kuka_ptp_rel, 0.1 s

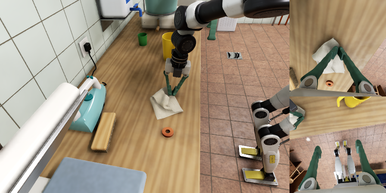R joints 153 -3 -115 94 -61 33 -172, 512 17 220, 0 0 -100, 0 -100 0, 124. L joints 128 22 -124 83 -58 5 -112, 658 230 18, 13 1 -99, -99 -10 -13, 0. Torso joints 439. Camera 600 881 567, 21 -72 -66, -97 -22 -7

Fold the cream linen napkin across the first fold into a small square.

L: PTP_REL {A1 0.32, A2 0.15, A3 0.10, A4 0.27, A5 -0.23, A6 0.16, A7 0.07}
